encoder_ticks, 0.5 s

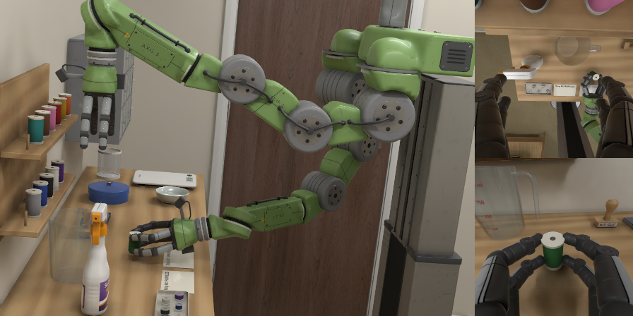R joints -36 -27 54 61 100 44 -27, 596 0 47, 97 0 -26, 0 -100 0, 24, tips 19 -21 146, 18 19 146, -18 19 146, -18 -21 146. L joints 0 76 34 8 109 160 -161, 681 198 345, 0 0 -100, 0 -100 0, 126, tips 18 74 147, 18 -74 147, -18 -74 147, -18 74 147. Torso joints 758. Camera 513 1652 645, -9 -97 -22, -99 7 9
1638,1737,2667,2738,3186,2547,1739,24,19,-21,146,18,19,146,-18,19,146,-18,-21,146,2048,2908,2430,2138,3290,3871,218,126,18,74,147,18,-74,147,-18,-74,147,-18,74,147,758

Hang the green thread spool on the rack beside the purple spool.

1667,1683,2794,2755,3311,2568,1571,9,18,-13,144,18,8,143,-18,7,143,-18,-10,142,2048,2909,2430,2138,3291,3871,219,126,18,74,147,18,-74,147,-18,-74,147,-18,74,147,758
